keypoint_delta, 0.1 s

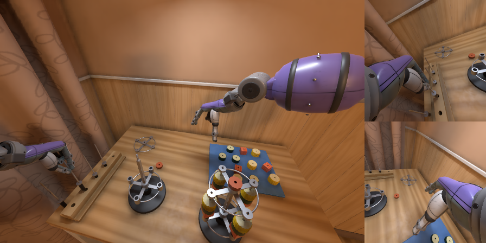R 81 310 394, -22 97 -14, -53 0 85, 96, tips 15 -12 123, 24 104 125, 6 106 125, -10 40 66. L -364 368 267, 16 99 1, 5 0 -100, 0, tips 15 -38 124, 17 -53 126, 6 -44 67, -10 -41 60. Base. Camera 533, 0 57 82, 100 0 0

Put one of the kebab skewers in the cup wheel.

Rt500500500i499502499m500500500r500500500 L500491500500500495500501504t501495499i500504499m500500500r500500500 B500500500
